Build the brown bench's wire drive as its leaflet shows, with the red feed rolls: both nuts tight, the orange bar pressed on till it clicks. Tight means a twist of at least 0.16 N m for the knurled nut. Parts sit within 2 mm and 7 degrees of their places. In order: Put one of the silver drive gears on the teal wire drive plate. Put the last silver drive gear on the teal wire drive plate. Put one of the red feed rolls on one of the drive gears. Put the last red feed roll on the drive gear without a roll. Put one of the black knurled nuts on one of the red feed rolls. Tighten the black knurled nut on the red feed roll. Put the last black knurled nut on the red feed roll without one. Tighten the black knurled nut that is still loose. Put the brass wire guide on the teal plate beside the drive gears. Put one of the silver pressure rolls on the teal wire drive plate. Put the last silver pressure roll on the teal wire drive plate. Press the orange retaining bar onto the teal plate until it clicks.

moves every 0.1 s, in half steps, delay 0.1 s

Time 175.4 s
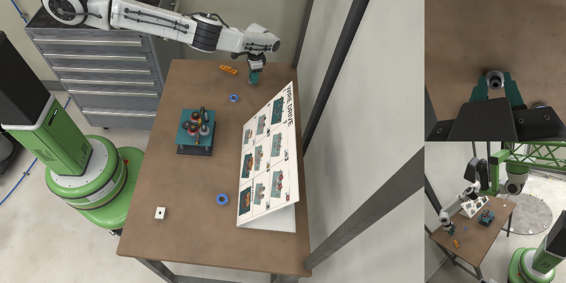C556 R535731490501600500514500401027e487630437

hold
R500500500
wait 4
R500484500
R498466499
R495444491
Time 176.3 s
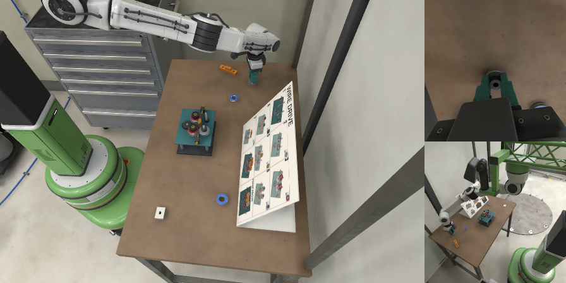C556 R535730490501600500514500401021e487629437

R487432480
R470434456
R451446433
R443456421501502503500
R439460420
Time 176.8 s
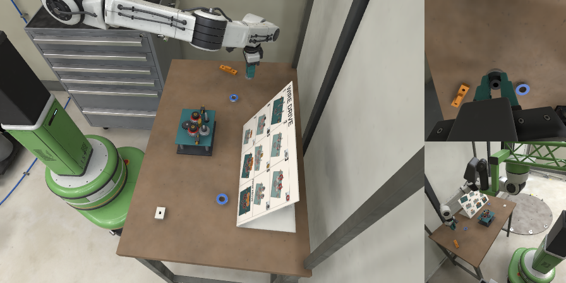C556 R529715481501600500514500401021e490616420

R437464419
R440464418
R440462418
R440462418
R440464418
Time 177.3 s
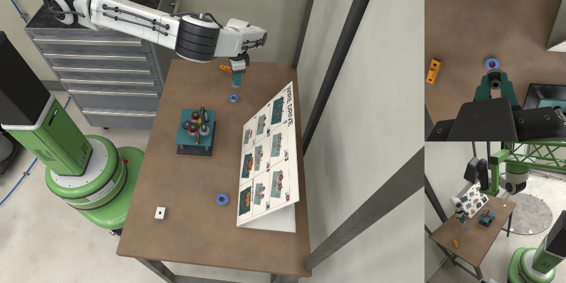C556 R512705460501600501514500401021e484604394

R438466417
R438470417
R438476417
R440486418
R441492421e435484436
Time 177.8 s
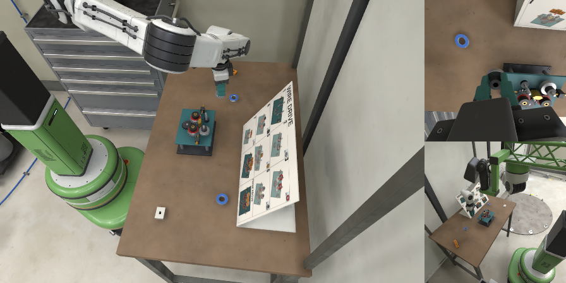C556 R496697438500600501514501401021e471593373

R449498433e442490447
R459504445
R474510464
R485510479
R493506491499500502500
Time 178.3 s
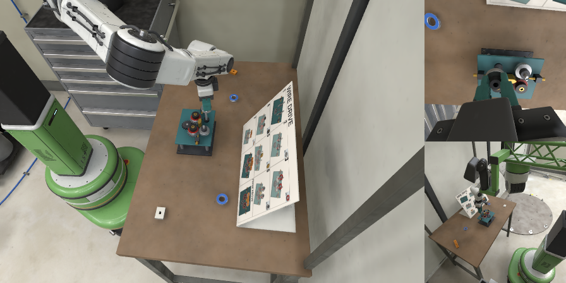C556 R484697422500600500514500401021e457590361

hold
hold
hold
R500500500
R502504501499500497500
R502508501
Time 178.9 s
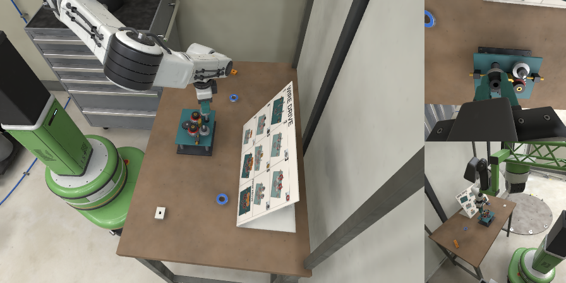C556 R483698421500600500514500401021e456590360

R500506500
R501504498
R500504500
hold
R500502500
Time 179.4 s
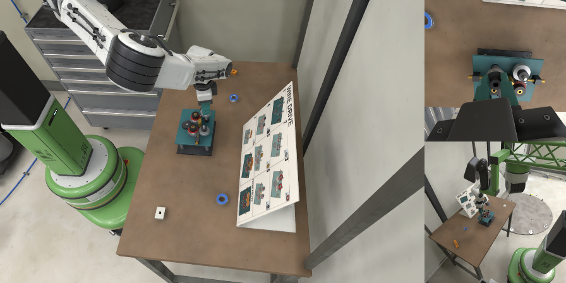C556 R483700421501600500514500401021e457591360

R500502500
R498504499
R498506499
R500508500
R500508500
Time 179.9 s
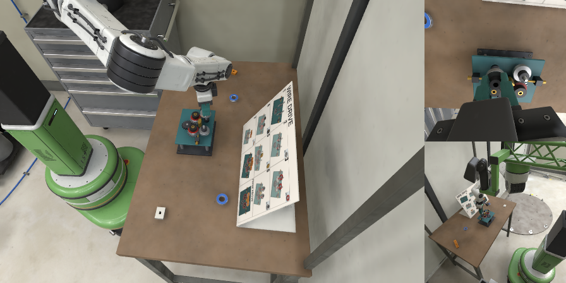C556 R483702420501600500514500401021e457592360

R499510502
R500510500
R500510500
R500508500
R500510500
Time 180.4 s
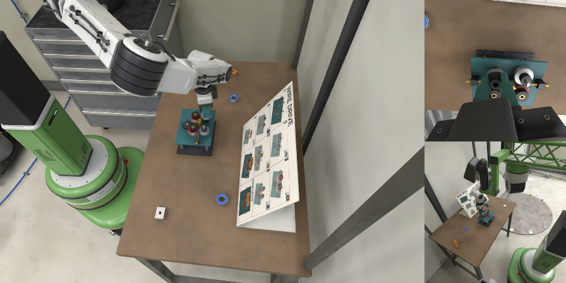C556 R483705421500600500514500401021e458595361

R500510500
R500510500
R500508500
R500510500
R500510500
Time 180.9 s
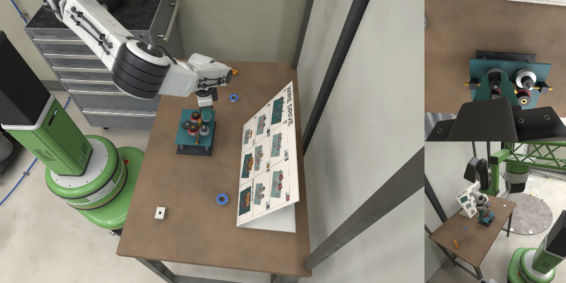C556 R483708421500600500514500401021e458597361

R500510500
R500506500
hold
hold
R500498500
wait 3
R500500500500500500515
R500500500500500500508
hold
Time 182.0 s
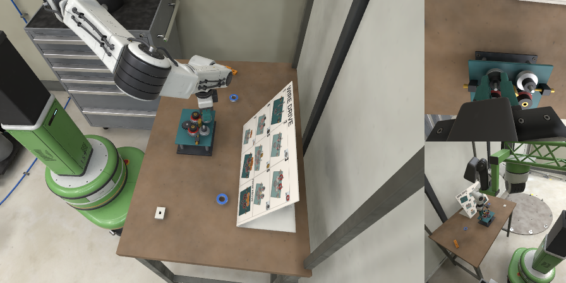C556 R483709421500600500514500401021e458598362

hold
hold
hold
hold
hold
R500494500
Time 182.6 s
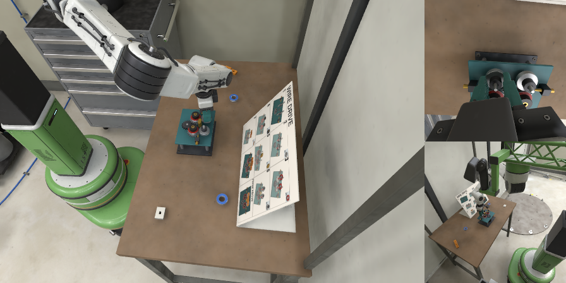C556 R483709420500600500514500401029e458598362

R500482500
R499466502500500500503
R499444504500502500500
R503438519500504500500
R514458553500510500500
